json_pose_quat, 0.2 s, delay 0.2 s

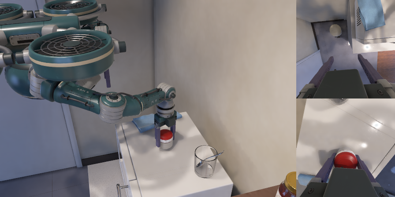R 421 -237 37, 0 0 -100, -94 -34 0, 61. L 240 97 170, 0 0 -100, 0 -100 0, 80. Camera 171 -1022 761, 19 82 -53, 97 -25 -3
{"right": {"position": [0.421, -0.237, 0.037], "rotation": [0.001, 0.820, -0.573, 0.000], "gripper": 0.061}, "left": {"position": [0.240, 0.097, 0.170], "rotation": [0.001, 1.000, 0.001, 0.000], "gripper": 0.080}}

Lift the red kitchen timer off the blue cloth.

{"right": {"position": [0.415, -0.255, 0.024], "rotation": [0.002, 0.820, -0.573, 0.000], "gripper": 0.048}, "left": {"position": [0.240, 0.098, 0.170], "rotation": [0.000, 1.000, 0.000, 0.000]}}
